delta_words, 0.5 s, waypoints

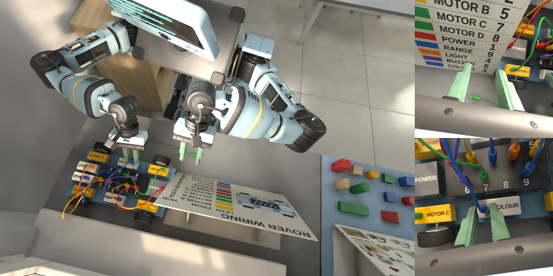R -233 755 230, -6 86 -51, -99 0 12, 19. L -24 641 204, -15 86 -48, -96 -1 27, 38. Base. Camera 1565, 4 92 39, 100 -5 0

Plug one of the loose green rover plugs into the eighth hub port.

R right 3 up 104 away 47 tipaway 0 L left 65 down 6 away 41 tipaway 18 ccw 13 tipleft 6 close 8 B500500500
